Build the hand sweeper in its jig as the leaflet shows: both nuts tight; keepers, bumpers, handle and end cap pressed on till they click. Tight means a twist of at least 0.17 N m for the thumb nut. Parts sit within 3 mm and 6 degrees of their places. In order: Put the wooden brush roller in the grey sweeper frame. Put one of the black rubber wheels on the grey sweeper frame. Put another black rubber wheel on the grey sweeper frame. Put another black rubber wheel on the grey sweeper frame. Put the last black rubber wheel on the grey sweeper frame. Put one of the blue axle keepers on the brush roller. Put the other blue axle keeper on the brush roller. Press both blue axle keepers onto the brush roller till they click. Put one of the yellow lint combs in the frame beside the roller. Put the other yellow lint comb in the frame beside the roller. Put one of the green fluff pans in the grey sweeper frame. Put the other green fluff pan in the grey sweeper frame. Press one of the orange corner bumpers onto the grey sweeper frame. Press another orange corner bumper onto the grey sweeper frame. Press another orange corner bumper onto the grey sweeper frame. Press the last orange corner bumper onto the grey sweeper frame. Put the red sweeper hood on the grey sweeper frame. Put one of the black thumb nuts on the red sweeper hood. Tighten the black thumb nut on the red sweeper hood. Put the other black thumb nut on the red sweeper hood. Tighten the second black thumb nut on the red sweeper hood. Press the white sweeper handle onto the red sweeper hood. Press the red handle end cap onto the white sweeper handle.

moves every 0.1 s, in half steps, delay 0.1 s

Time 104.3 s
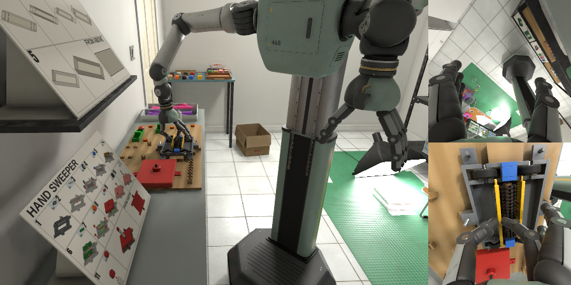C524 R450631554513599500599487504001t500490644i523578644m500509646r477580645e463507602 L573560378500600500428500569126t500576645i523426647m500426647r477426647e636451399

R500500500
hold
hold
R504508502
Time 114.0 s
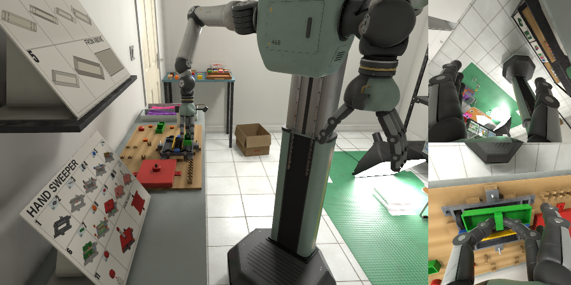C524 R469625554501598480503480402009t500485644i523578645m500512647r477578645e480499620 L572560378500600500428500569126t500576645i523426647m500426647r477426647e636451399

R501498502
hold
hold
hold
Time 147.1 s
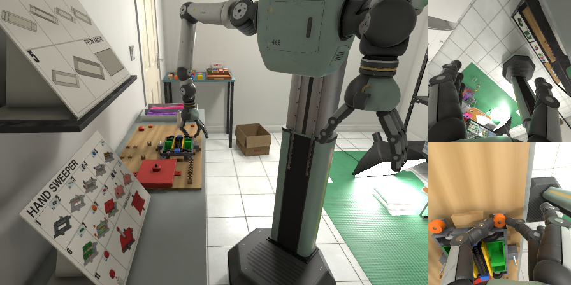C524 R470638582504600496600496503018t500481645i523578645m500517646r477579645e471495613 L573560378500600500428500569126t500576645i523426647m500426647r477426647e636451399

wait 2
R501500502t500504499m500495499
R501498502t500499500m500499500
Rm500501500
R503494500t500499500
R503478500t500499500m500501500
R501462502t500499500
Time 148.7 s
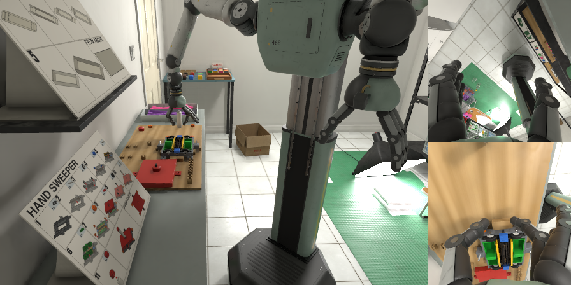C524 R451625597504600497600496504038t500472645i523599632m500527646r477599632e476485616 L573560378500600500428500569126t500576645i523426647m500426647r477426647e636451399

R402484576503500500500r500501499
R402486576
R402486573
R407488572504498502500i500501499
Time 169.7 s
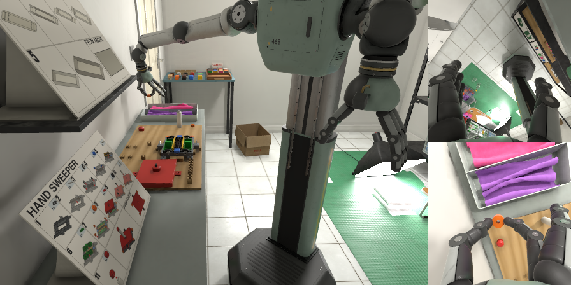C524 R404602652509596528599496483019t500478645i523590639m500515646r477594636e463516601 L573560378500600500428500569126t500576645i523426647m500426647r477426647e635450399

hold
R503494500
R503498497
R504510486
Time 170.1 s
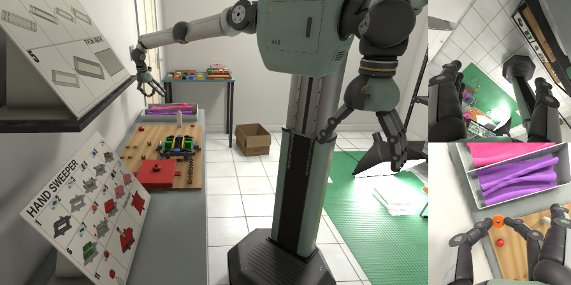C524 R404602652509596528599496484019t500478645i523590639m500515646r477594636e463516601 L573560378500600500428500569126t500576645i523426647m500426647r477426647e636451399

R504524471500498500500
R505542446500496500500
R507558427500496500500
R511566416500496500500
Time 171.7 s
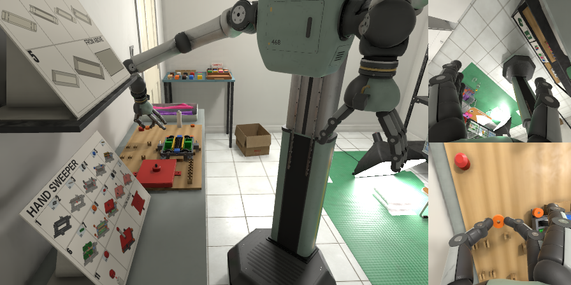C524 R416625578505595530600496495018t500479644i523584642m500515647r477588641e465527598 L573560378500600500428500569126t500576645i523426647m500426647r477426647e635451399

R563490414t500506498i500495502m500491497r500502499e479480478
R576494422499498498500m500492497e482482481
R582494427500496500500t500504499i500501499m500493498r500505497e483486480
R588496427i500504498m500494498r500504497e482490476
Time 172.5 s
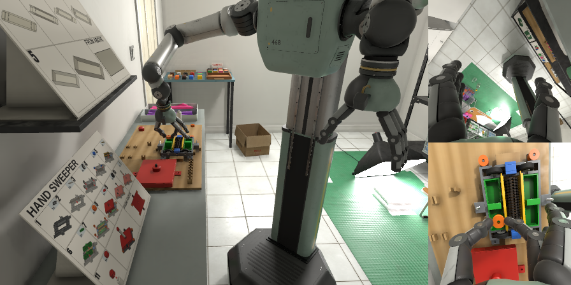C524 R450623544503596529600497500019t500479645i523585641m500515647r477589640e456519587 L573560378500600500428500569126t500576645i523426647m500426647r477426647e636451399

R589496434i500503498r500505496e473504426
R576502442500498497500e476504424
R566508448500498497500e480504426
R546516465e486502439
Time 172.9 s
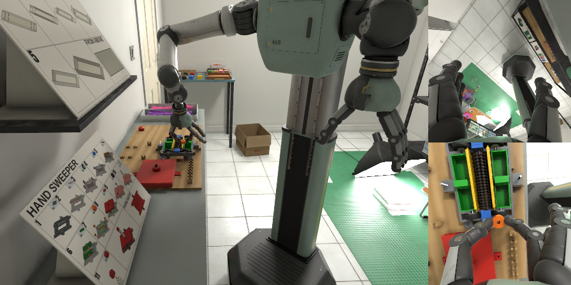C524 R467623531503596529600496502019t500479645i523589639m500515647r477592638e450520573 L573560378500600500428500569126t500576645i523426647m500426647r477426647e636451399

R529524481i500501499r500504497e491502455
R515532493e495502465
R509536495e496502467
R503534497e497502471
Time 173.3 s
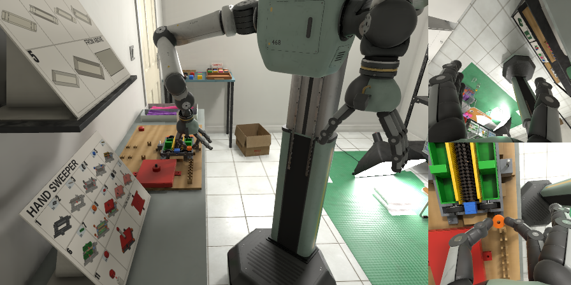C524 R473629527503595530600496503019t500479645i523589639m500515647r477592638e448520562 L573560378500600500428500569126t500576645i523426647m500426647r477426647e636451399

R502530499m500494498e499506480
R500518500
hold
hold
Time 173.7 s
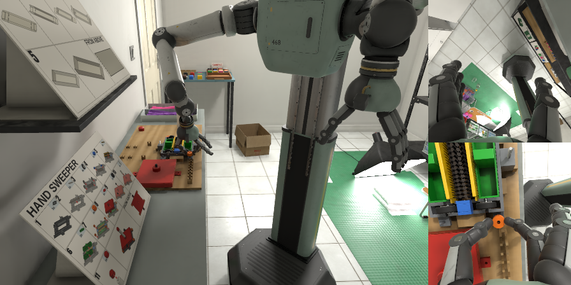C524 R473634526503595530600496503019t500479645i523589638m500515647r477592638e448521558 L573560378500600500428500569126t500576645i523426647m500426647r477426647e636451399

hold
hold
hold
R500500503
hold
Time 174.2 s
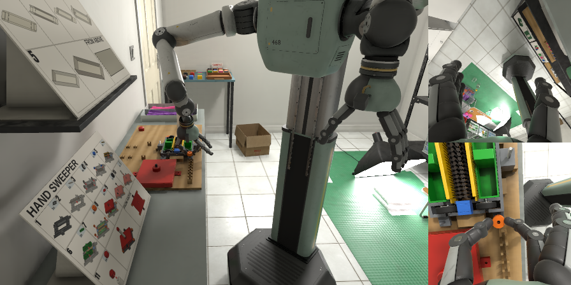C524 R473634526503596529600496503019t500479645i523589638m500515647r477593638e448521558 L573560378500600500428500569126t500576645i523426647m500426647r477426647e636451399

hold
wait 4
R503500503
R504500505
hold
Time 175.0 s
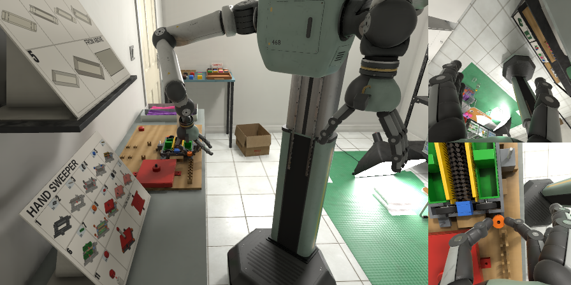C524 R473634527503596529600496503019t500479645i523589638m500515647r477593637e448521558 L573560378500600500428500569126t500576645i523426647m500426647r477426647e636451399

R501500502
hold
R501500502
hold
R501500502
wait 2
R503498503
hold
R503502503
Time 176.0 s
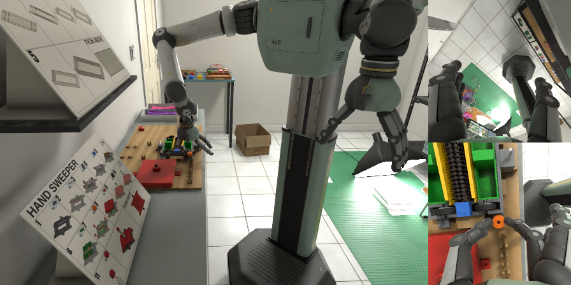C524 R473635527503596529600496503019t500479645i523589638m500515647r477593637e448521559 L573560378500600500428500569126t500576645i523426647m500426647r477426647e636451399

R503504503
R501506502
R501506502
hold
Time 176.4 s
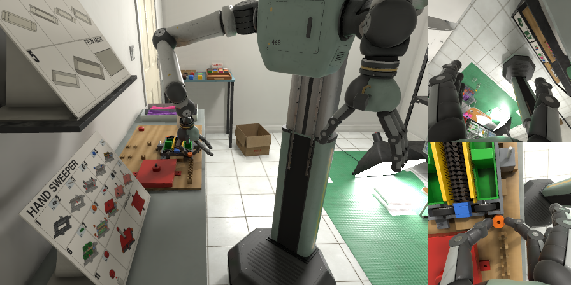C524 R473636527503596529600496502019t500479645i523589638m500515647r477593637e448522558 L573560378500600500428500569126t500576645i523426647m500426647r477426647e636451399

hold
hold
R501504502
R500510503
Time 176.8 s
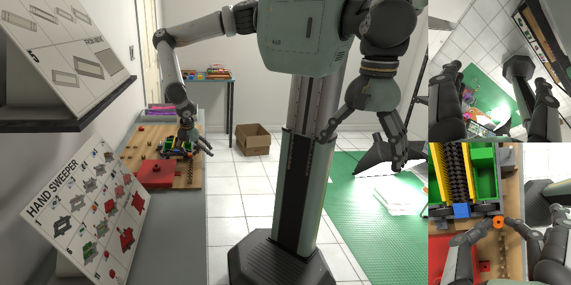C524 R473636527503596529600496503019t500479645i523590638m500515647r477593637e448522558 L573560378500600500428500569126t500576645i523426647m500426647r477426647e636451399

R500510503
R498506501
R500504500
Rt500504499i500499501m500493498
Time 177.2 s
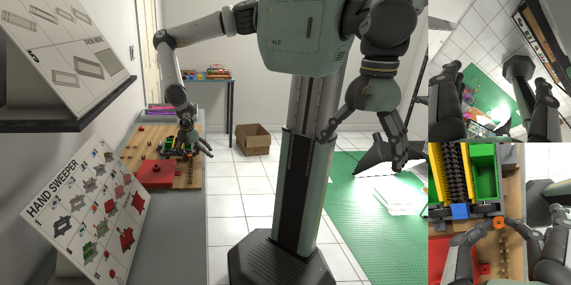C524 R473638527503596529600496503019t500479644i523590638m500515647r477593637e448523558 L573560378500600500428500569126t500576645i523426647m500426647r477426647e636451399

R500502503t500505499i500498502m500491498r500501499
Ri500496503m500490497r500499500
Rt500506498i500494504m500489496r500498501
Rt500507498i500493504m500488496r500499501
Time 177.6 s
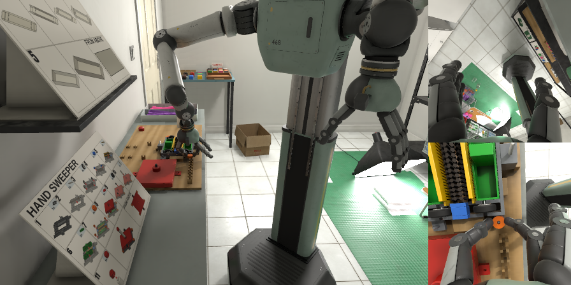C524 R473638527503596529600496503018t500480644i523587640m500515647r477590639e448523558 L573560378500600500428500569126t500576645i523426647m500426647r477426647e636451399

Rt500505499i500496502m500491497
R500500503t500502499i500501499m500497499
R500498503t500499500i500505497m500501500
R501498502
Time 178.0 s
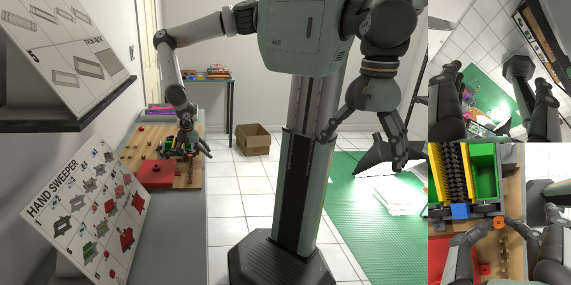C524 R473638527503596529600496503019t500479644i523583642m500516647r477589640e448523558 L573560378500600500428500569126t500576645i523426647m500426647r477426647e636451399

R501494502t500499500m500501500
R501478502t500498500
R500460503t500496500m500503500 L503498503
R499456511498500501500t500493500i500505497m500508500r500505497
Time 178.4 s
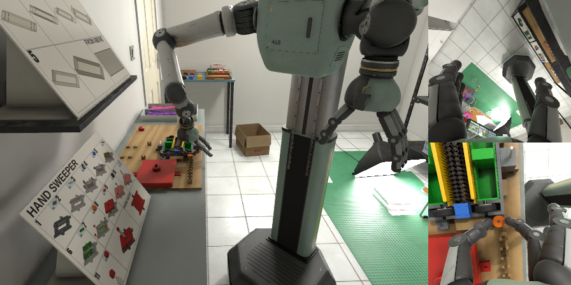C524 R473635527503596529600496503022t500478644i523587640m500517647r477590640e448522559 L573560378500600500428500569126t500576645i523426647m500426647r477426647e636451399

R500460526498504501500t500492500i500510493m500510500r500507495
R501472554496508501500i500511492r500509493
R499486584494512502500t500497501i500510493r500507494
R498494608491516502500t500500501i500507495r500505495
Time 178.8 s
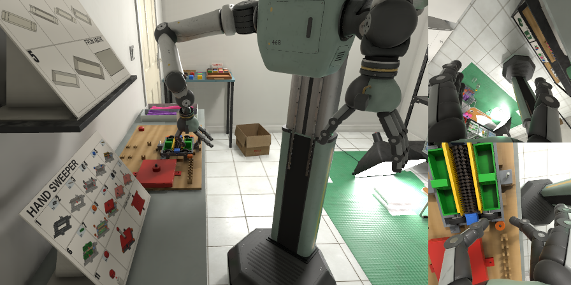C524 R473628535504596527600497499038t500471645i523596634m500526647r477597634e449517569 L573560377500600500428500569126t500576645i523426647m500426647r477426647e636451399

R499498618491518502500t500501500
R499500621491518502500t500501500i500502498r500507494
R498502623490518503500
R500502622490518503500
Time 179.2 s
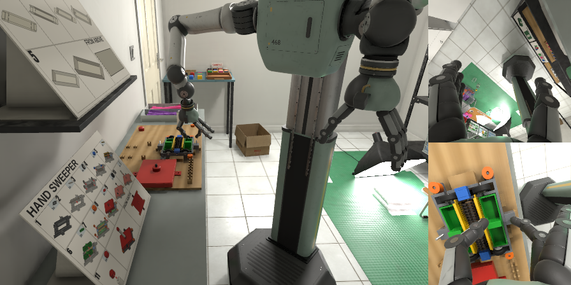C524 R472628561505598520599498485039t500471645i523602630m500527647r477599633e459509597 L573560378500600500428500569126t500576645i523426647m500426647r477426647e636451399

R500502619490520503500i500503497r500502498
R500500619490520503500e593452584
R499498618490518503500e593456568
R497498619490518503500e586464554
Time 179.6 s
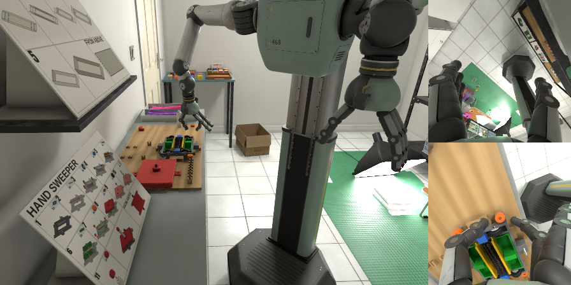C524 R471628586505599512596498471039t500471645i523600631m500527647r477602630e479498619 L573560378500600500428500569126t500576645i523426647m500426647r477426647e636450399

R498500623491518502500i500503497
R497500622490518503500
R497500625490520503500
R496502615491518502500e540492516
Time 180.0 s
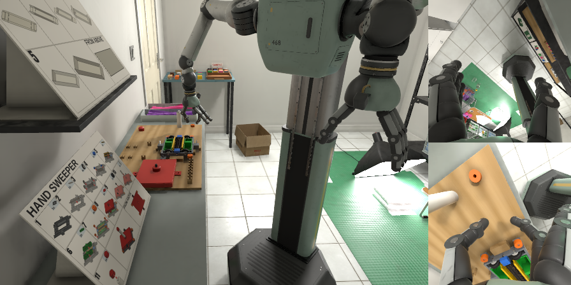C524 R470629613505600504591497458039t500471645i523601631m500527647r477602629e495491628 L573560378500600500428500569126t500576645i523426647m500426647r477426647e636451399

R496504602491514502500
R499514571494510502500
R500526541498506501500
R501534517498504501500
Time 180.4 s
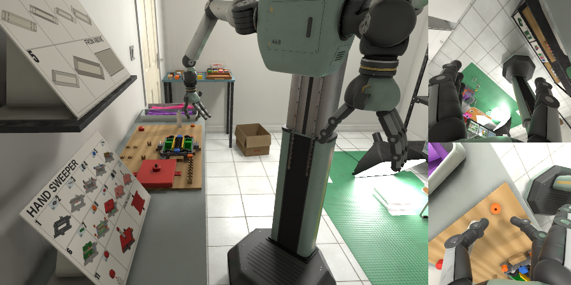C524 R469631632504600498587496450039t500471645i523601631m500527647r477602629e500491631 L573560378500600500428500569126t500576645i523426647m500426647r477426647e635451399

R504530507
R503518503
hold
hold
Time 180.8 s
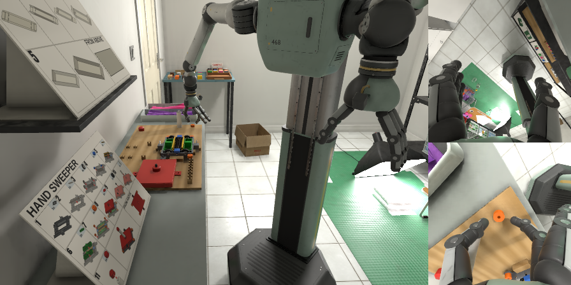C524 R468637634504600497586495449039t500471645i523601631m500527647r477602629e497495630 L572560378500600500428500569126t500576645i523426647m500426647r477426647e635451399

hold
hold
hold
R503498497
hold
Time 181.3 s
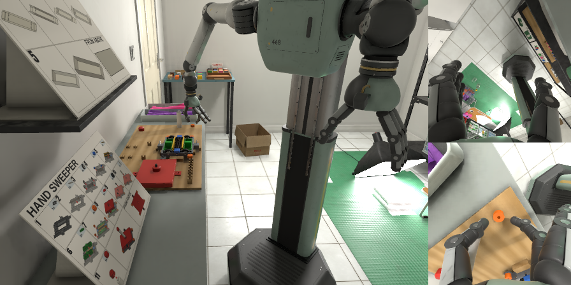C524 R468636634504600497586496449039t500471645i523601631m500527647r477602629e497495630 L573560378500600500428500569126t500576645i523426647m500426647r477426647e635451399

hold
hold
hold
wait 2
R500512500t500504500i500502498m500496500
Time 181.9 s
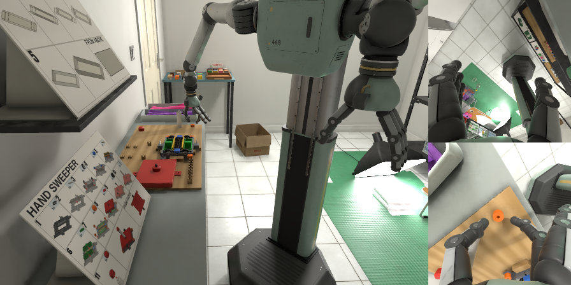C524 R469636633504600497586496449039t500471645i523601631m500527647r477602629e497495630 L573560378500600500428500569126t500576645i523426647m500426647r477426647e635451399

R498524501501500502500t500505500m500494500
R494522502t500505500e447504474
R500516500t500505500m500494500e420496457
R506512495t500505500m500494500e446498469
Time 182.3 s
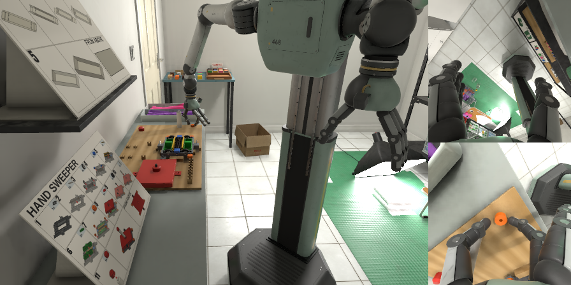C524 R468641634503600498586496449030t500475645i523600632m500522647r477602629e491497627 L573560378500600500428500569126t500576645i523426647m500426647r477426647e635451399

R506504495t500505500m500494500
Rt500505500m500494500
R506500501499500498500t500505500m500494500
Rt500501500m500498499
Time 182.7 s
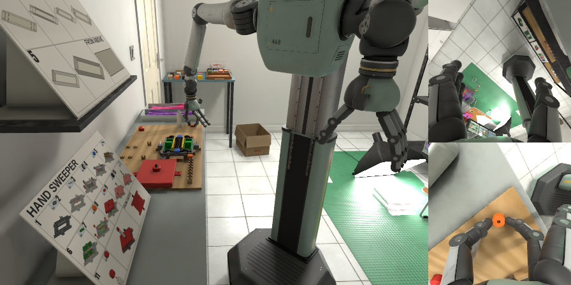C524 R468641633503600498586497449020t500479645i523600632m500517647r477602629e485496624 L573560378500600500428500569126t500576645i523426647m500426647r477426647e635450399

R502502499t500504499i500502498m500493497r500498501
R502502499t500507497i500498501m500488494r500494505
R502498499i500495504r500494505
R502484499t500508498i500494505m500488496r500494505
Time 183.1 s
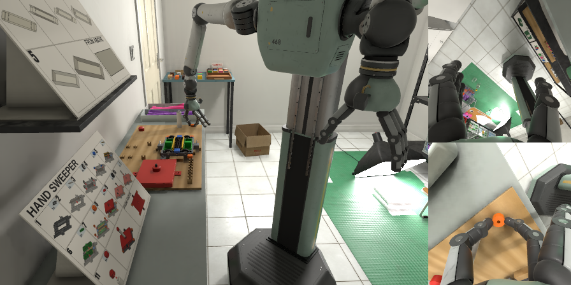C524 R468641633503600498586496449018t500480645i523597634m500515646r477599632e485496623 L573560378500600500428500569126t500576645i523426647m500426647r477426647e635450399

R502464499i500495503r500494505e518472509
R500452497i500497502r500493505
R499450493i500498502r500493504
R496456485500498500500i500495503r500493504
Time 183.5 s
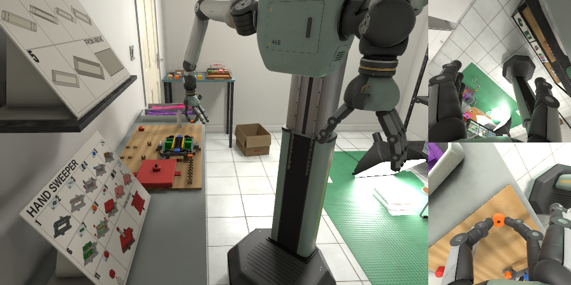C524 R468634632504600498586496449018t500480645i523590639m500515647r477592638e488491625 L573560378500600500428500569126t500576645i523426647m500426647r477426647e635451399

R494460477t500507497i500496502r500493504
R490466459500498500500i500499501r500493504
R485472437500496500500r500493504
R480486413500494500500
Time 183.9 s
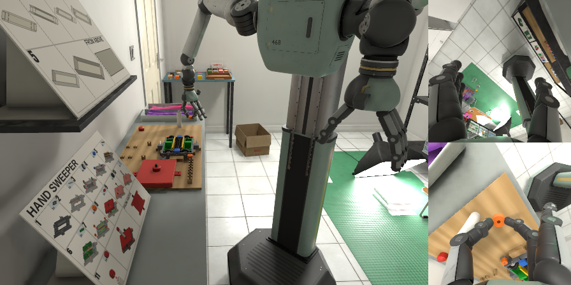C524 R466626625504600498587496450018t500480645i523584643m500515647r477583642e492484626 L573560378500600500428500569126t500576645i523426647m500426647r477426647e635451399

R474496394500492500500r500496502e477516491
R472500385500492500500e474526490
R474498384500492500500
R477498381499492498500
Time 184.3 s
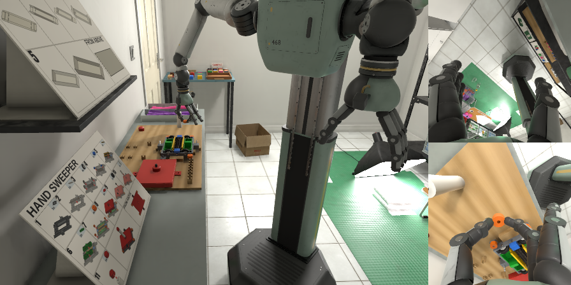C524 R460625602504600499589496455018t500480645i523587641m500515647r477579645e488486624 L573560378500600500428500569126t500576645i523426647m500426647r477426647e635451399

R477498384500492500500
R474500381498492501500
R473500382500492500500
R473498380500492500500
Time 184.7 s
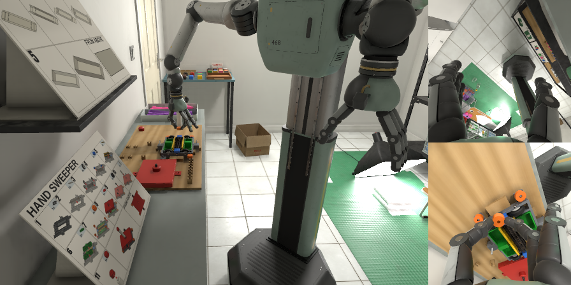C524 R455625577504600498592496461018t500480645i523587641m500515647r477579645e478493619 L573560378500600500428500569126t500576645i523426647m500426647r477426647e635451399

R472498385500492500500
R474498387500492500500
R477500387500492500500
R478500389500492500500
